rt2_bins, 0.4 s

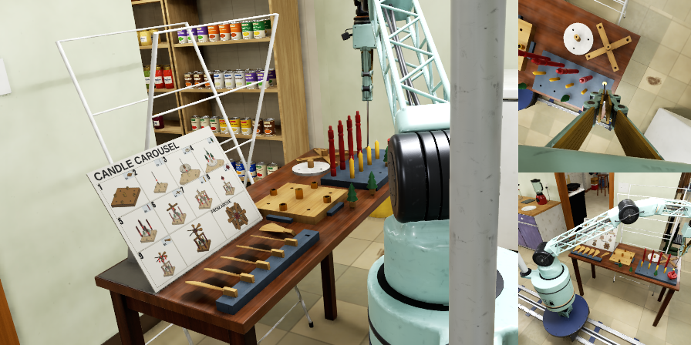R 317 -1011 230, 4 2 -100, 3 -100 -2, 4. Base. Camera -14 801 579, 37 -87 -31, -93 -36 -11

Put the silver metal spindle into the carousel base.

0 127 130 162 128 128 128 255 128 128 128
